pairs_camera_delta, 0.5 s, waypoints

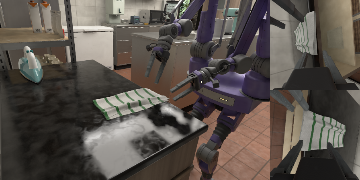R 79 -55 784, -34 93 -14, -62 -33 -71, 70. L 174 20 752, -85 52 -7, 37 68 63, 44. Camera 1140, 4 -91 -42

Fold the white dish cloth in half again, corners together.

R: position x=+13 y=-2 z=+44 rotation rx=-11.1 ry=-5.6 rz=+11.0 | L: position x=-7 y=+7 z=+0
